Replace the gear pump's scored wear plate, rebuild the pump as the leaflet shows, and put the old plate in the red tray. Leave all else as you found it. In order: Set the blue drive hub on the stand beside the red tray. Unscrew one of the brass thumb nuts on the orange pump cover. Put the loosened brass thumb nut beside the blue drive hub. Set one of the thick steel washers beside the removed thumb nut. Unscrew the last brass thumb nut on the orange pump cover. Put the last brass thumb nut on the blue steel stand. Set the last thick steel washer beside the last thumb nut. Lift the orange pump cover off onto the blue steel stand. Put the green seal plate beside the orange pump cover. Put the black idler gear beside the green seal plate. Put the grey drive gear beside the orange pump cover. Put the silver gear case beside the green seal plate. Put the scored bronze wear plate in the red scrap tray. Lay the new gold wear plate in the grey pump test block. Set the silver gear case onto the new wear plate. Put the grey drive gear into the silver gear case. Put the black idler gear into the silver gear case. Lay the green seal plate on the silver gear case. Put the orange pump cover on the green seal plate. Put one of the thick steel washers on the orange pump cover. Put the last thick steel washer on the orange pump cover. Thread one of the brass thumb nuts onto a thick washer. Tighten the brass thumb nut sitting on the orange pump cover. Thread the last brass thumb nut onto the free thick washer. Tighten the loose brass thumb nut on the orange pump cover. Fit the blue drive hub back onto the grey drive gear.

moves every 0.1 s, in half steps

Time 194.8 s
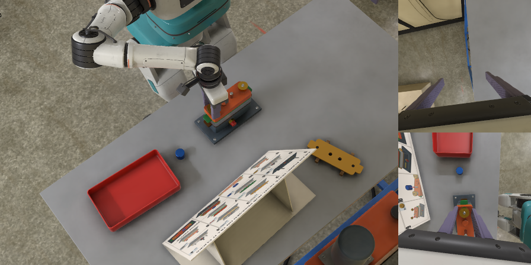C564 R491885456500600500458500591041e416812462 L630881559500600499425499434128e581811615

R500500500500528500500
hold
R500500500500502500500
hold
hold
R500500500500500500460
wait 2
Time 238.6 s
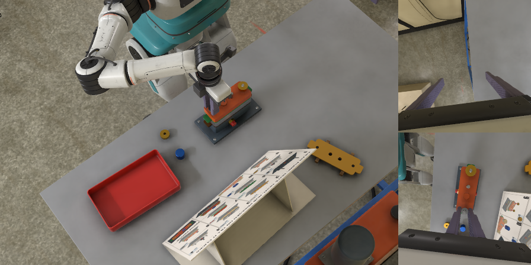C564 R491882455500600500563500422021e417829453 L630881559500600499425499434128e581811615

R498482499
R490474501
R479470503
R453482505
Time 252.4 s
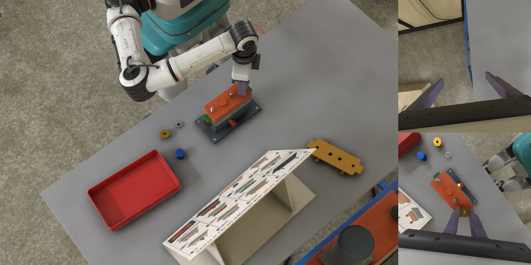C564 R514885474501600500513499599027e444838453 L630881559499600499425499434128e581811615

R497500498500490500500
hold
hold
R497500498499502502515
R497500498499502502514
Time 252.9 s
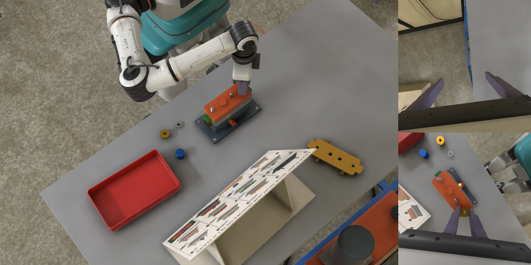C564 R514885474501600500511500599027e445838453 L630881559500600499425499434128e581811615

hold
hold
R499500502500500500500
hold
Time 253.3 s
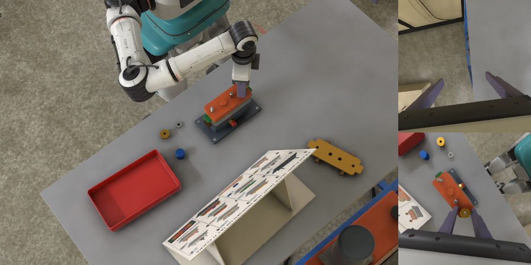C564 R514885474500600500511500599041e444838453 L630881559500600499425499434128e581811615

R500500500
hold
hold
hold
R502500501500528500500
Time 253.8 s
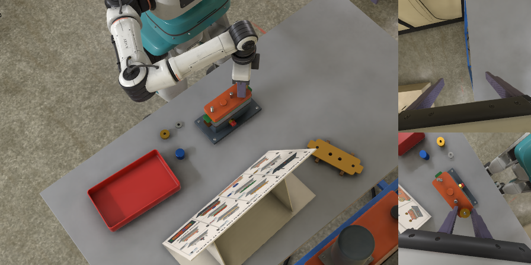C564 R514885474500600500514500599041e444838453 L630881559500600499425499434128e581811615

R502500501500558500500e492474504
R500500500500580500500e488460507
R500498500500596500500
R500500500500602500500
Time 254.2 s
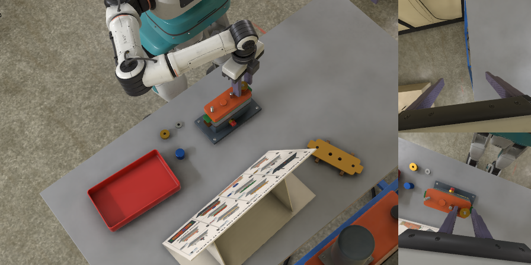C564 R514885474500600500571500570041e443832454 L630881559500600499425499434128e581811615

R500500500500604500500
R500500500501604498500e494482506
R500500500501604498500
R500498500500604500500
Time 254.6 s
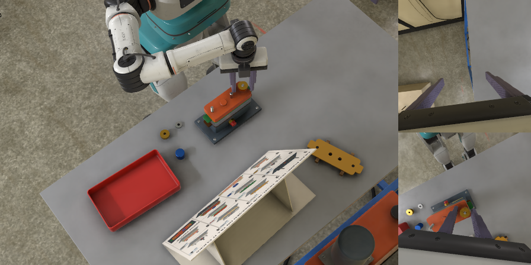C564 R514885474500600500600500498041e442829455 L630881559499600499425499434128e581811615

R500500500500602500500
R500500500500602500500e496482507
R500500500500604500500
R500500500500604500500
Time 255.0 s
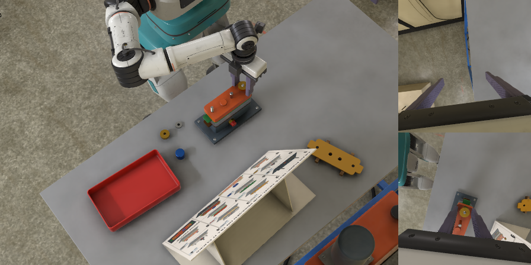C564 R513885474500600500569500427041e441826456 L630881559500600499425499434128e581811615

R500500500500604500500
R502500501500602500500e496478507
R499500502500602500500
R499500502498604499500
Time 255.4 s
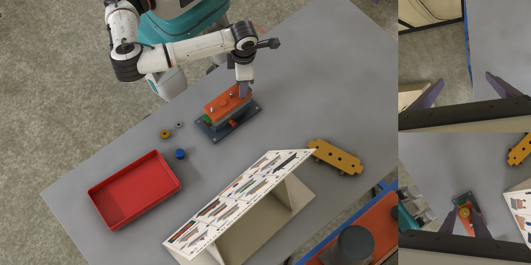C564 R513885474499600500496500400041e441821457 L630881559500600499425499434128e581811615

R500500500500604500500
R500500500500602500500
R501500498500604500500
R500500500500604500500
